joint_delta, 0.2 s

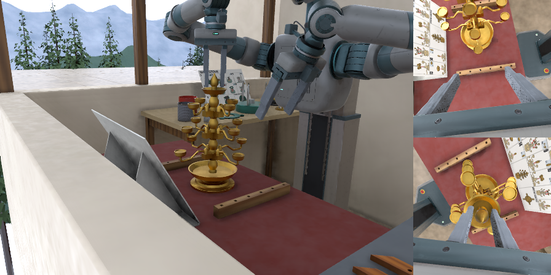R joints 106 15 -82 98 -73 100 -151, 537 5 354, 0 -1 -100, 83 -56 0, 38. L joints 104 65 -92 112 -61 76 -43, 527 263 301, -1 -48 -87, -100 0 0, 99. Torso joints 652. Base. Camera 1184 852 463, -57 -78 -26, -81 59 1

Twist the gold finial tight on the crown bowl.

R500500500500501501500485 B500500500
